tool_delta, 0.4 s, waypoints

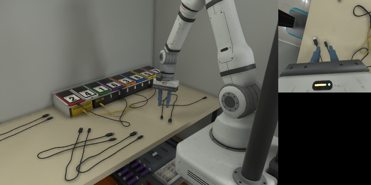R 117 523 976, -7 98 -16, -92 0 39, 28. Base. Camera 600, 0 43 90, 100 0 0

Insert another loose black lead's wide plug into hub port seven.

R505462538503500483500
